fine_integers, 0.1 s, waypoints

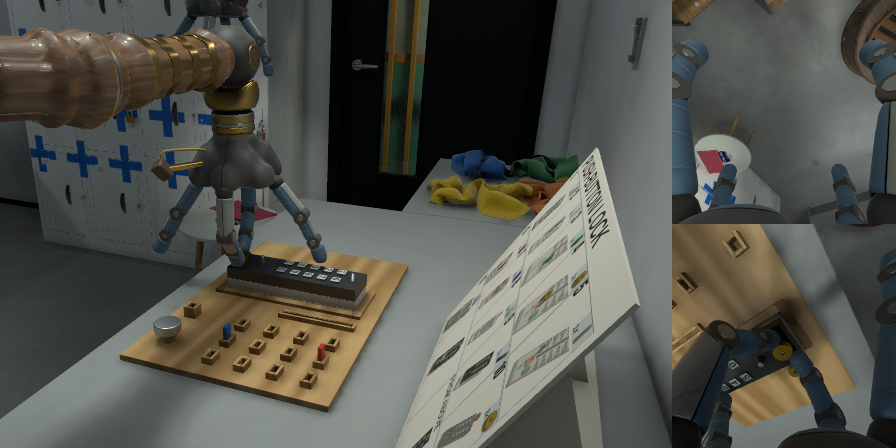R 652 16 63, 3 0 -100, 6 100 0, 21, tips 0 -20 177, 128 0 172, 3 20 177, -121 0 175. L 489 543 284, 0 0 -100, 0 -100 0, 195, tips 0 110 179, 110 0 179, 0 -110 179, -110 0 179. Camera 839 -767 402, -5 94 -34, 100 7 3
65232,1561,6332,941,31072,-34,2101,0,-2041,17674,12761,-5,17202,305,2020,17691,-12091,-15,17461,48915,54328,28387,-31411,-1,31,19540,0,10979,17881,10986,0,17877,-1,-10986,17877,-10986,0,17877

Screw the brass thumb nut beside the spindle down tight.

65215,1556,7532,856,31033,-39,1893,0,-1867,17672,12861,-5,17202,270,1938,17660,-12142,-16,17435,48913,54352,28356,-31408,5,21,19540,0,10979,17881,10987,0,17877,-1,-10987,17877,-10987,0,17877
